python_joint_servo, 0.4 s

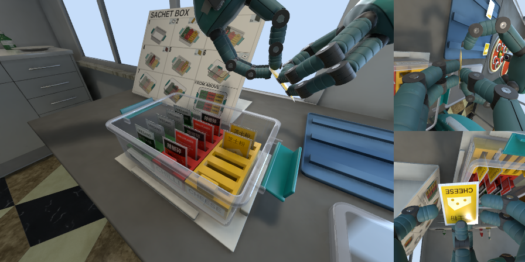R joints 89 66 -84 109 -64 37 57, 452 -48 143, 10 68 -73, -99 14 0, 51, tips 0 -35 131, 12 34 132, -12 34 132. L joints 80 50 -65 95 -63 56 -46, 455 -21 165, -9 -72 -69, -10 -68 72, 0, tips 0 8 145, 12 -7 146, -12 -7 146. Torso joints 486. Base. Head 15 35. Camera 193 23 210, 79 21 -58, 26 -97 0
right.servo_j([1.554, 1.144, -1.473, 1.910, -1.121, 0.648, 0.994])
right.gripper.move(0.051)
right.move_thumb(0.000, -0.035, 0.131)
right.move_index(0.012, 0.034, 0.132)
right.move_middle(-0.012, 0.034, 0.132)
left.servo_j([1.402, 0.870, -1.139, 1.661, -1.098, 0.973, -0.809])
left.gripper.move(0.000)
left.move_thumb(0.000, 0.008, 0.145)
left.move_index(0.012, -0.007, 0.146)
left.move_middle(-0.012, -0.007, 0.146)
torso.move(0.486)
base.move(0.000, 0.000, 0.000)
head.move(0.264, 0.618)

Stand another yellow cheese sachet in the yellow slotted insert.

right.servo_j([1.509, 1.194, -1.399, 1.805, -1.017, 0.873, 0.662])
right.gripper.move(0.046)
right.move_thumb(0.000, -0.031, 0.131)
right.move_index(0.012, 0.031, 0.132)
right.move_middle(-0.012, 0.031, 0.132)
left.servo_j([1.539, 0.931, -1.274, 1.824, -1.257, 0.914, -0.311])
left.move_thumb(0.000, 0.001, 0.141)
left.move_index(0.012, -0.001, 0.143)
left.move_middle(-0.012, 0.000, 0.143)
head.move(0.265, 0.615)
